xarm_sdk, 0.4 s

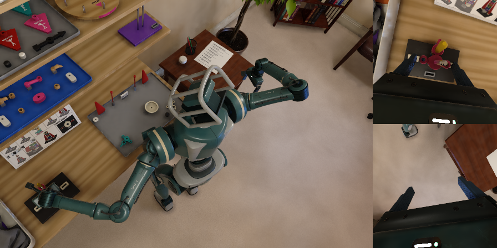R 169 -518 226, 0 0 -100, 99 -17 0, 110. L 193 736 144, 48 12 -87, 26 -97 0, 87. Base. Camera -331 508 1553, 31 -36 -88, -54 -83 15
right.set_servo_cartesian([168.9, -517.5, 226.0, 179.9, -0.1, 80.1])
right.set_gripper_position(850)
left.set_servo_cartesian([193.3, 735.7, 143.9, 179.8, -29.8, 15.0])
left.set_gripper_position(672)
base.move(0.0, 0.0, 0.0)

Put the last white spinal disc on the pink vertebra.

right.set_servo_cartesian([168.9, -517.5, 226.1, 179.9, 0.0, 80.1])
left.set_servo_cartesian([170.1, 688.4, 170.9, 180.0, -27.7, 14.7])
base.move(-0.1, 0.1, 0.0)
